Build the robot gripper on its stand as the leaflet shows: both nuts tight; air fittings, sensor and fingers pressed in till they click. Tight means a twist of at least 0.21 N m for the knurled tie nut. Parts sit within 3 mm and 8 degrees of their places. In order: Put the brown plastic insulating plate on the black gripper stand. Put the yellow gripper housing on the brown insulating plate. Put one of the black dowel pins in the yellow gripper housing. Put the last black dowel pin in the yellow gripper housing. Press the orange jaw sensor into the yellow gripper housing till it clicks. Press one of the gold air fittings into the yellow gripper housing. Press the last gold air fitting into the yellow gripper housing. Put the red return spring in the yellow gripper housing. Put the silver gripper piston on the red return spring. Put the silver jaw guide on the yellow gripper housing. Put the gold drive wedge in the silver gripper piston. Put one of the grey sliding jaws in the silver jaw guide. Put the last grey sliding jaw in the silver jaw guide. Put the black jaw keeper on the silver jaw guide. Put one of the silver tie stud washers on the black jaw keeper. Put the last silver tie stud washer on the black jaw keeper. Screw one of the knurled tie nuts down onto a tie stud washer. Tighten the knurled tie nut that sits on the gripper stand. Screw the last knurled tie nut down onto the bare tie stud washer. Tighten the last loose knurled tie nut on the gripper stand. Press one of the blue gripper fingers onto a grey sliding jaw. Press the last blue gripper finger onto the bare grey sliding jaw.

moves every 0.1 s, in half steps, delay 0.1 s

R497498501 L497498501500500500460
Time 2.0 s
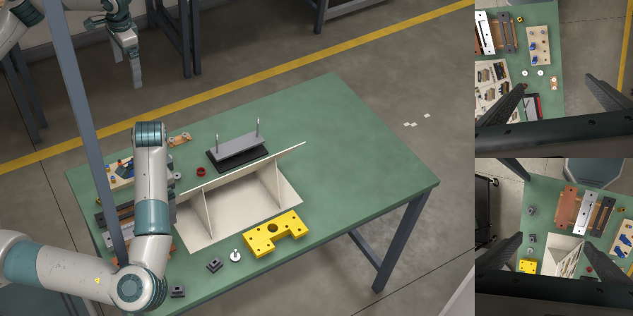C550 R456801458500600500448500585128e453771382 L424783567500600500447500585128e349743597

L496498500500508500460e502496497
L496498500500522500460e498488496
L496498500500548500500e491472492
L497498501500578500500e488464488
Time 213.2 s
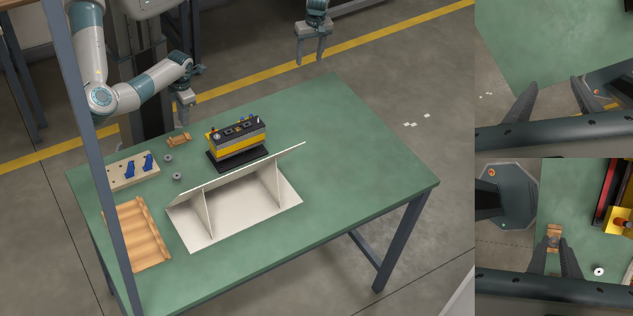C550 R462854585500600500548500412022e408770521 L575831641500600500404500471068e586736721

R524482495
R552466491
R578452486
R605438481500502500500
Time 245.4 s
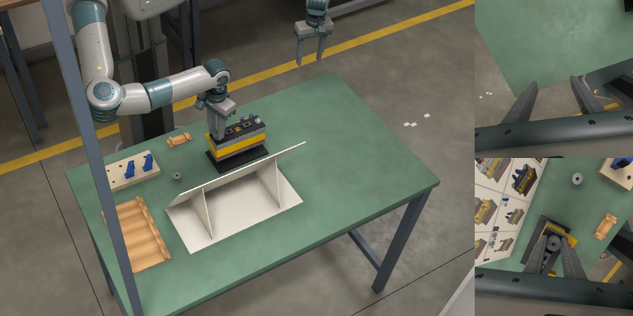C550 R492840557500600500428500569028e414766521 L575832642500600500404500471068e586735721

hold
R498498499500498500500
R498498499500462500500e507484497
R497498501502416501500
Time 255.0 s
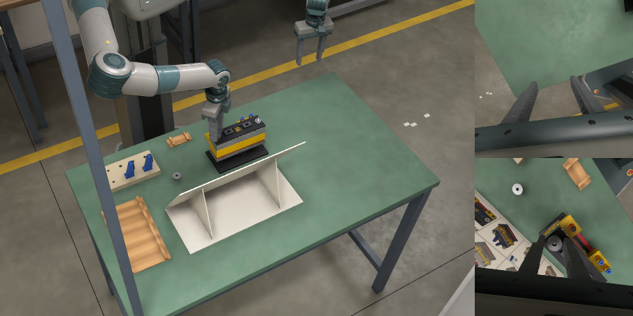C550 R491840557499600500526500597037e423740519 L575831642500600500404500471068e586736721

R497498501500416500500
R497500501500480500483
R497498501500552500500
R497498501500604500500
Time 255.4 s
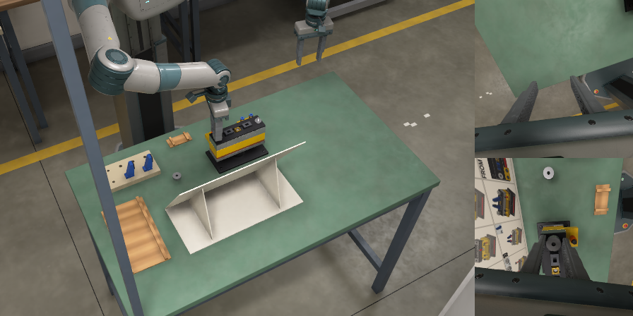C550 R492840557499600500472500596028e424737519 L575832642500600500404500471068e586735721

R497498501500632500500
R496498500500642500490e496518500
R497498498498644499500
R497498498498646499500
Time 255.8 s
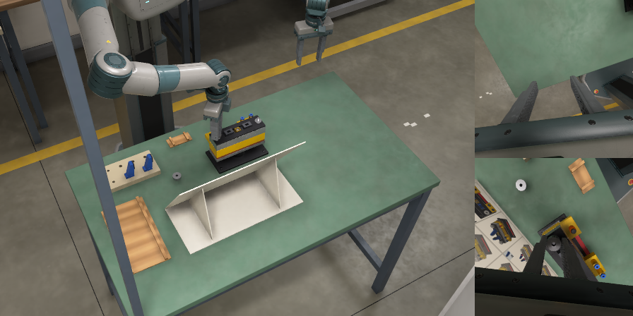C550 R492840557499600500536500593028e423740519 L575832642500600500404500471068e586735721

R497498498498646499500
R497498498498646499500e497518501
R495498497499646502500
R495498497499646502500
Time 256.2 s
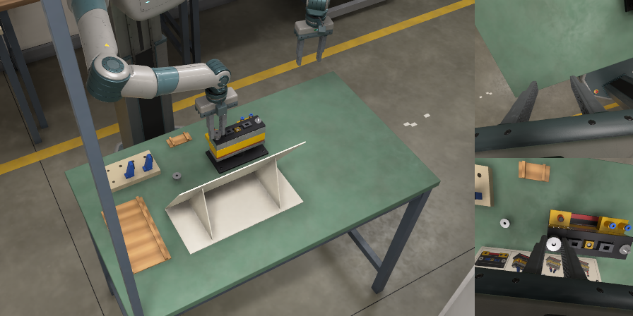C550 R492840557500600501593500537028e421744519 L575832642500600500404500471068e586736721

R495498497499646502500
R495498497499646502500
R495498497499646502500
R493498496499646502500e496522502
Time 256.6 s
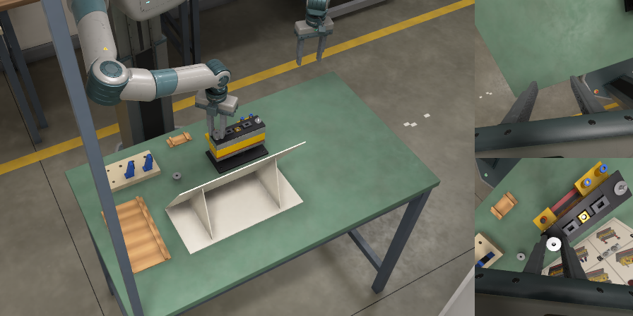C550 R492840557500600501594500466028e420747519 L575832642500600500404500471068e586736721

R492498498499646502500e496520502
R492498498499648502500e496518502
R496498500500648500500
R499498502498646499500
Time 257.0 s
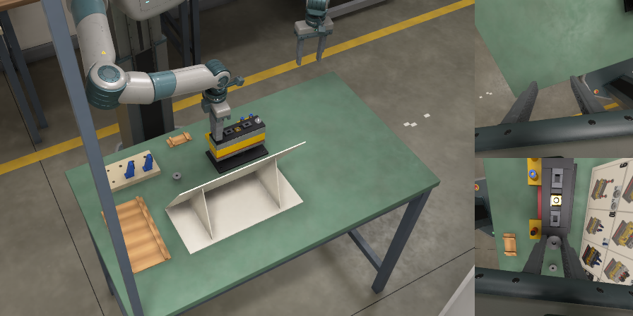C550 R491840557499600501529501404029e418751519 L575831641500600500404500471068e586735721

R498498499500646500500
R498498499500628500500
R497498498499584502500
hold
